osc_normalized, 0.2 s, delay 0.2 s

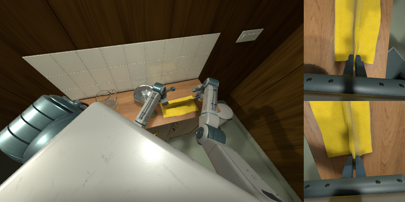R 738 -22 903, 14 14 -98, 71 68 20, 6. L 548 173 904, 22 -22 -95, -72 -70 0, 5. Camera 115 38 1594, 48 29 -83, 52 -85 0

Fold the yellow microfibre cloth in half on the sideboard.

[-0.036, -0.047, -0.164, -0.034, 0.028, -0.001, 0.91, -0.040, -0.051, -0.165, 0.000, 0.000, 0.000, 0.92]
